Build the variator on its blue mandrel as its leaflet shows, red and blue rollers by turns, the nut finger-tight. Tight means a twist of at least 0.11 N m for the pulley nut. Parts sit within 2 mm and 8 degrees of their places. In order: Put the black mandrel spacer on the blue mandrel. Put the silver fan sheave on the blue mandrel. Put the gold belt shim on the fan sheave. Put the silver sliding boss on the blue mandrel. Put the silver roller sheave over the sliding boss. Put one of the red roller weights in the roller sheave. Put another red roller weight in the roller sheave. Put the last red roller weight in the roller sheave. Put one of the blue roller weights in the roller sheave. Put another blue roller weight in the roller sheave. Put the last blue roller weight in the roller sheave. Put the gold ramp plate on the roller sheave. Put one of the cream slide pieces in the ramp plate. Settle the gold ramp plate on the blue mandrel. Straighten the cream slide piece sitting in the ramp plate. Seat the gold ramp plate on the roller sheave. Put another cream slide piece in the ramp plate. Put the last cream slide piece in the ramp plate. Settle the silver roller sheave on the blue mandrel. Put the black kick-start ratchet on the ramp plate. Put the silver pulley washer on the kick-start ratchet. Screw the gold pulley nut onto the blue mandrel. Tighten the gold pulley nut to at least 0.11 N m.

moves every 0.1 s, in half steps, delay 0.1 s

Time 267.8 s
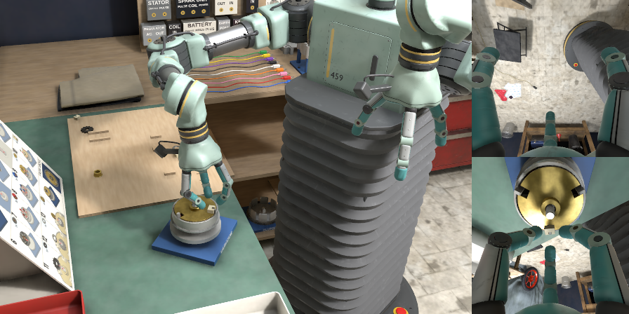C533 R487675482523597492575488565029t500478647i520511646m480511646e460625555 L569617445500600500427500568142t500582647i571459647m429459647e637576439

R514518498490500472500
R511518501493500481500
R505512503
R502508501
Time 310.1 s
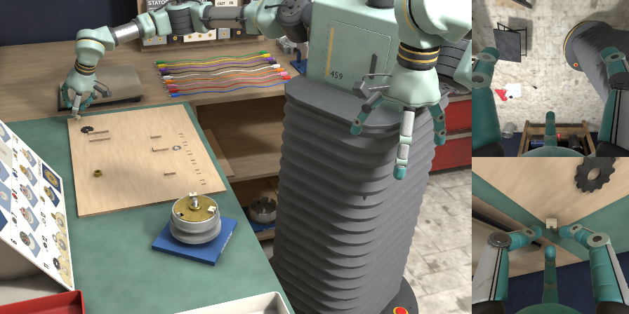C533 R378693618465593515423481439029t500478646i520511647m480511647e462626638 L569617446500600500427500568142t500582647i571459647m429459647e637575438

R501500502
R499506502
R495518503
R494524502500502500500
R494524502
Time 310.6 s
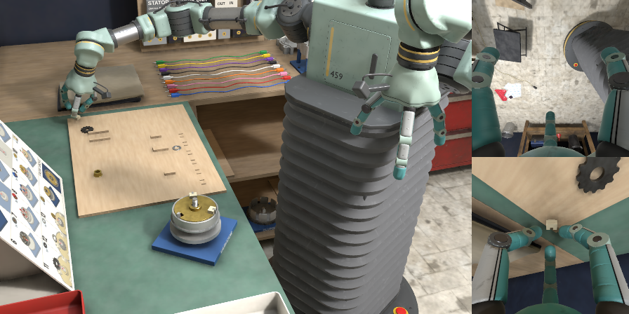C533 R377696618466593515423481439029t500478646i520511647m480511647e461628636 L569617446500600500427500568142t500582647i571459647m429459647e637575438

R498518501
hold
hold
hold
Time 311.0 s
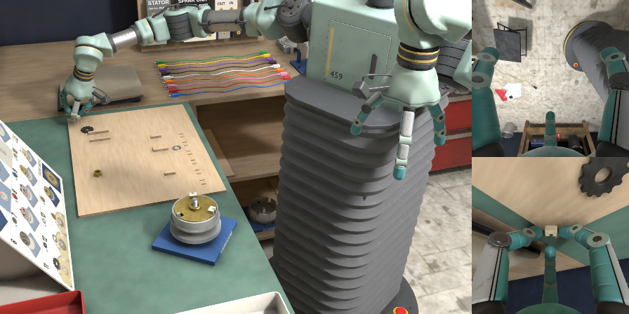C533 R376699619466593515422481440028t500478646i519511647m480511647e461629635 L569617446500600500427500568142t500582647i571459647m429459647e637575438

hold
Rt500504500i496497500m505498500
hold
Rt500504500i496497500
Rt500504501i496497500m504497500
